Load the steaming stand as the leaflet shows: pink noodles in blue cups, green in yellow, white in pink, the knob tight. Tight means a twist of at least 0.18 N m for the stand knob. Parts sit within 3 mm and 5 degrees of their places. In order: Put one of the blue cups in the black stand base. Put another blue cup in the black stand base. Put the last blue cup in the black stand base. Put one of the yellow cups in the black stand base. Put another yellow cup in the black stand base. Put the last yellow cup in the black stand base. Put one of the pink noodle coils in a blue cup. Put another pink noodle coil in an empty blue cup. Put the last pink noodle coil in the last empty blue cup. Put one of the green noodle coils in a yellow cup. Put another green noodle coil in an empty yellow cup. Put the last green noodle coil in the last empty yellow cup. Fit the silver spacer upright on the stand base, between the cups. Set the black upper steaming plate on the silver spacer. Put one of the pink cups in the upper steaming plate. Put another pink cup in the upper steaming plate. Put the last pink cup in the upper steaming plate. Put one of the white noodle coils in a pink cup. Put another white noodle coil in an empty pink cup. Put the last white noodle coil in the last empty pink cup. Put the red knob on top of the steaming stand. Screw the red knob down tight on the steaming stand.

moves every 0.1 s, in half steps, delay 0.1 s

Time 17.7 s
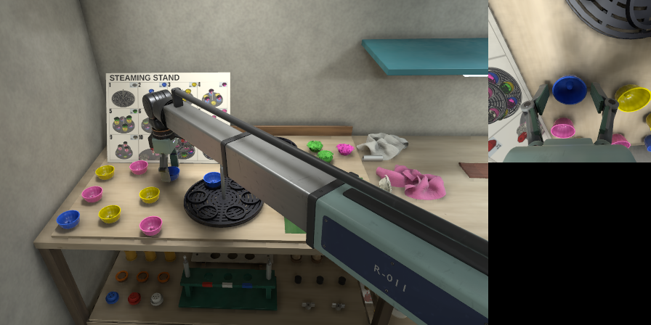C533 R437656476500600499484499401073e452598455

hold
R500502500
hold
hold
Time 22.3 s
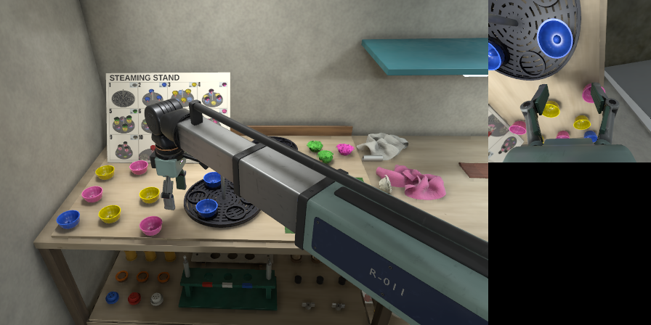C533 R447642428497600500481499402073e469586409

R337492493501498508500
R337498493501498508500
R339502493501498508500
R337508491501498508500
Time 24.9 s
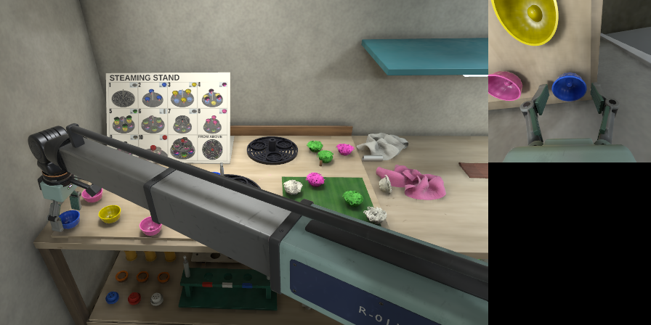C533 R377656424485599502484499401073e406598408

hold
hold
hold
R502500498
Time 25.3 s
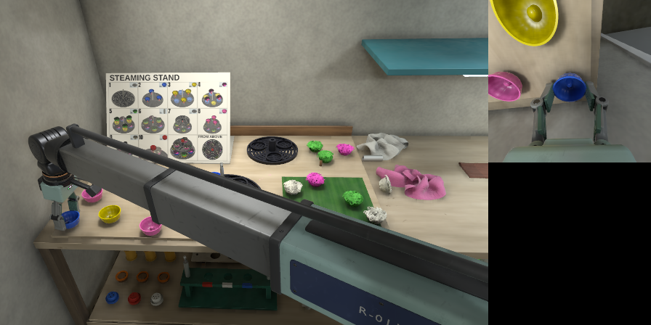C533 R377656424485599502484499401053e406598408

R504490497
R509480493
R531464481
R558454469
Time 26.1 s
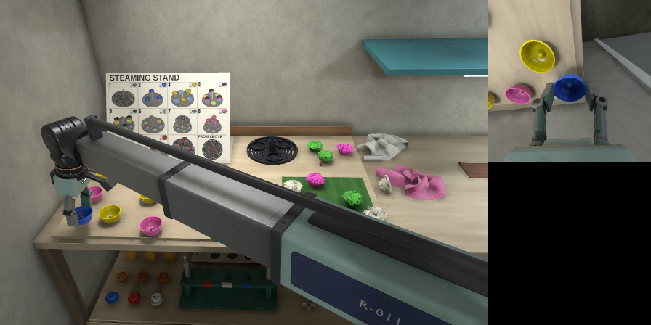C533 R394645417485599502484499401053e419590402

R648462473
R649464481
R650468491
R652470499500502500500
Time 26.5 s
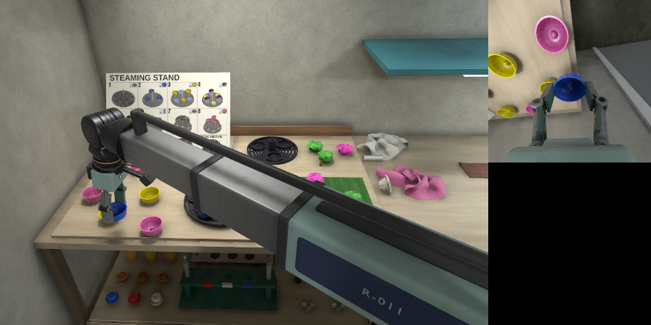C533 R419639412485599502483499401053e444584395

R651474509
R650476517
R648480528500502498500
R647482536
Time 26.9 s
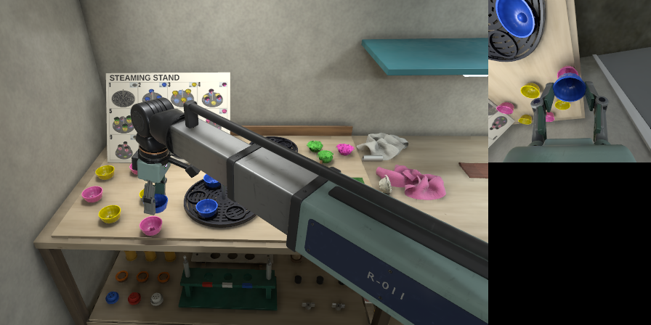C533 R444634414484599502482499402053e468580395

R645484546500502498500
R642486557
R638492568
R635500576
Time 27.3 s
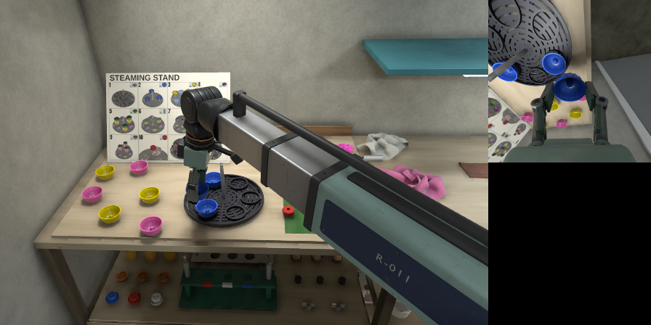C533 R469631422485599502481499402053e490577400

R630516583500502498500
R620532584
R599552578
R577568563502502500500
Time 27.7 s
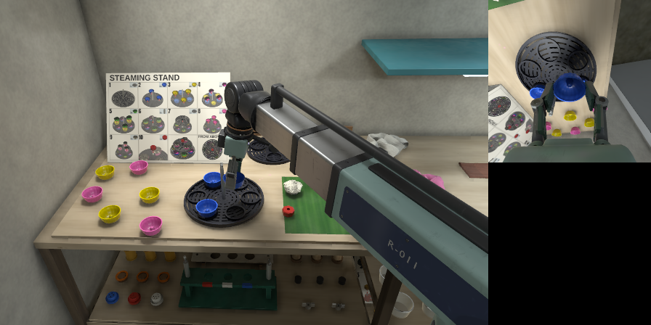C533 R490635436485599502481499402053e509579411

R547576543
R526572526
R510558513
R505540505
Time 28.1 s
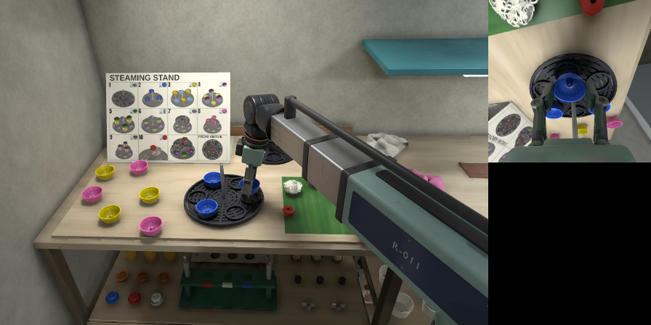C533 R498647444485599502480499402053e517589419

R502522502
hold
hold
hold
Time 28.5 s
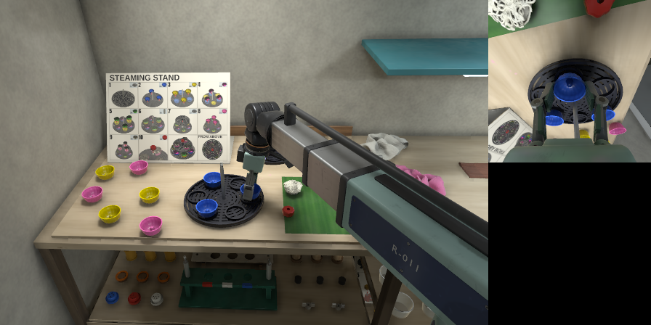C533 R499651444485599503480500402053e517593419

R498504500
R498508500
R498512502
R498512502
R500510500
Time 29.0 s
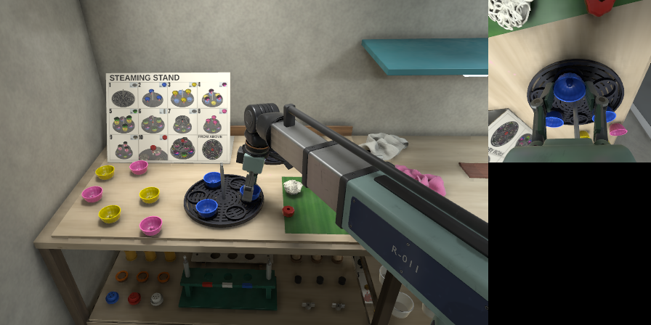C533 R499652444485599503480500402053e517594420

R500508500
hold
R500502500500500500514
hold
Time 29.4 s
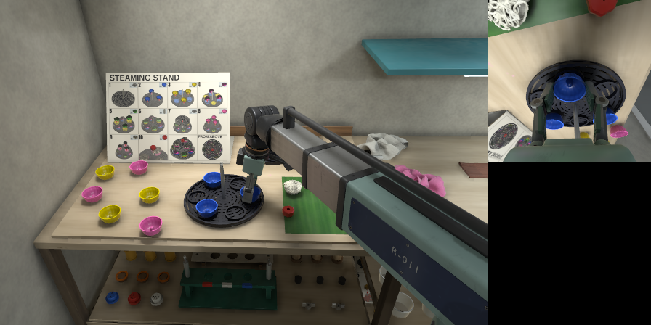C533 R499653444485599503480500402053e517595420

hold
hold
R500498500
R500486500
R498470498500500500506
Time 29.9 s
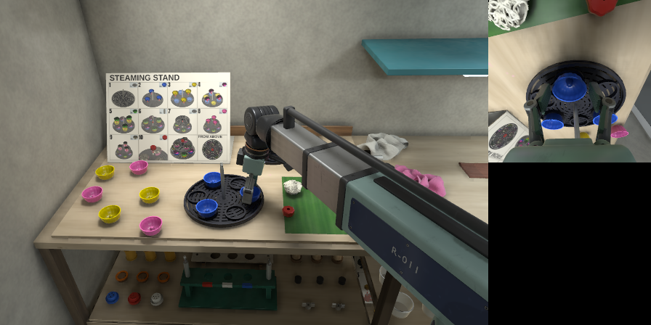C533 R499653444485599503480500402067e517595420

R488446500
R470432503500502498500
R434430506499508496500
R400444507497512494500
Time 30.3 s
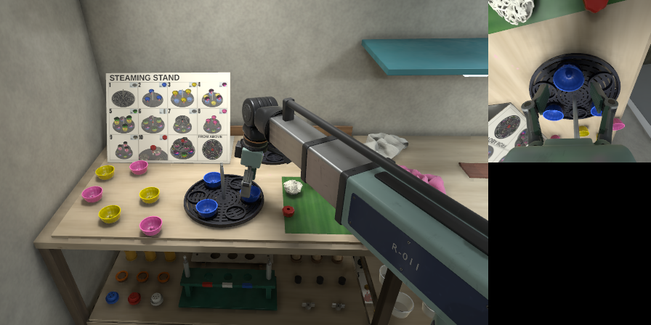C533 R497646444485599503480500402073e516589420

R370464508497516492500
R354482509497518492500
R343496508497518492500
R339508507497520492500
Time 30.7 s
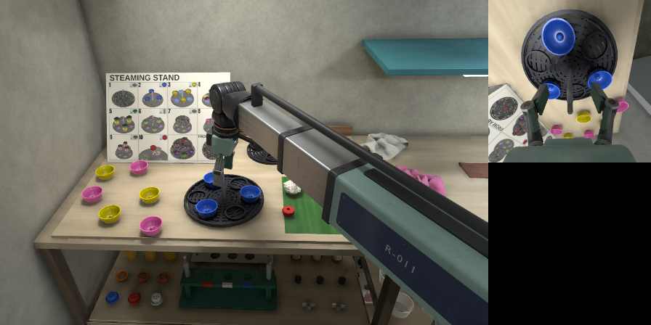C533 R478638445490599502472499404073e496582422

R339516509496520490500
R342524512496520490500
R350528513497518492500
R364534511497516494500
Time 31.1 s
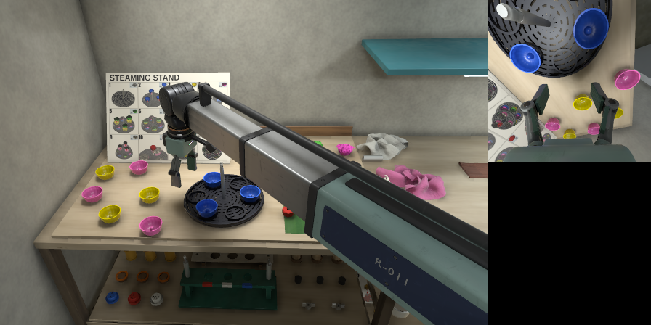C533 R451640447496600501461499408073e468584426

R388542507497514494500
R416546505497512496500
R446542502
R472532500
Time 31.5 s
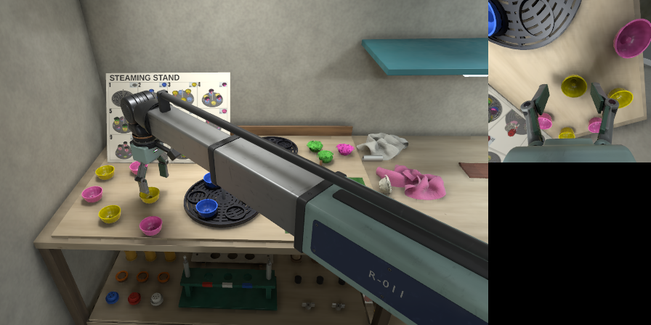C533 R430647448500600500453500412073e447590430

R488520498500500500500
hold
hold
hold
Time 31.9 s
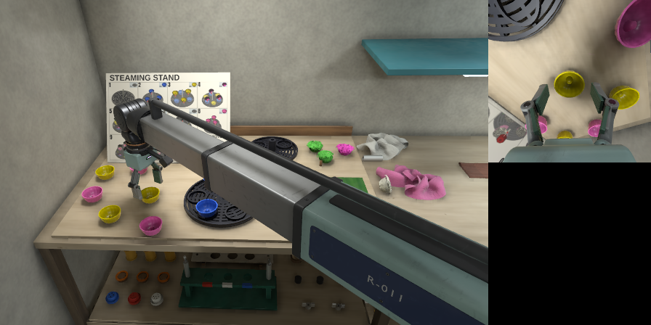C533 R426651448500600499451499413073e443593430

R500506500
R500512502
R500516502
R500518502
R500520500
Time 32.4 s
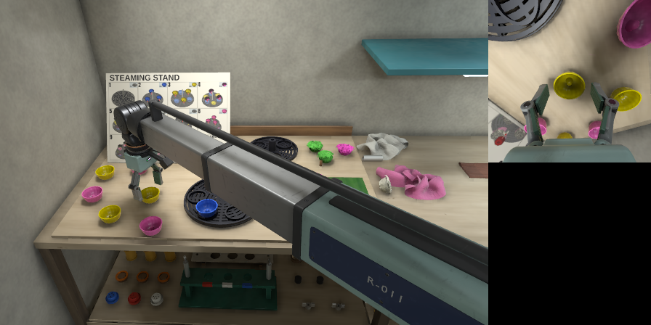C533 R426653449500600499452499413073e444595430

R500520500
R498516500
R498510502500500500476
R498506500
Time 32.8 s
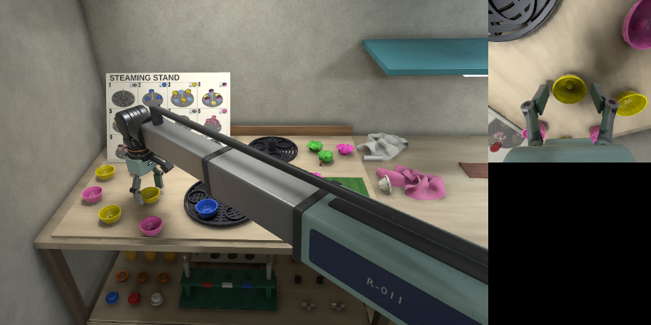C533 R426656449500600499452499412073e443598430

hold
hold
hold
hold
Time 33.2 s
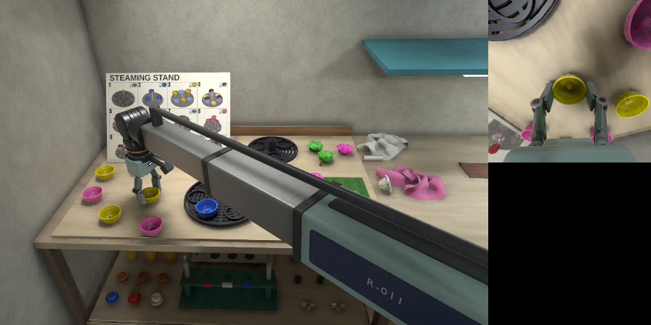C533 R426656449500600499452499413053e443598430

R500500500
R502490500
R504476501
R516454510
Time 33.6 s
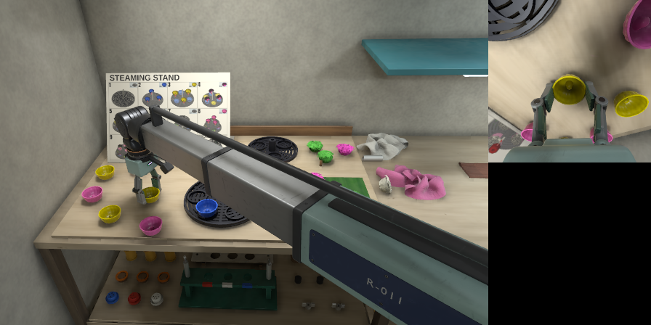C533 R426656449500600499452499412052e443598430

R534440521
R564436537500502500500
R592442546
R619456552500504500500
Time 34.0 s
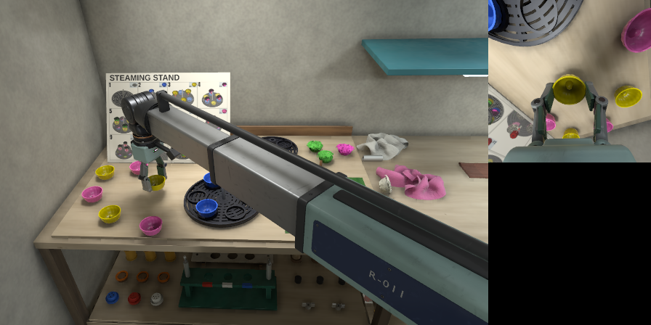C533 R433646453500600499451499413052e448590433

R635466548
R644478538
R648486530500502500500
R651494521500504500500
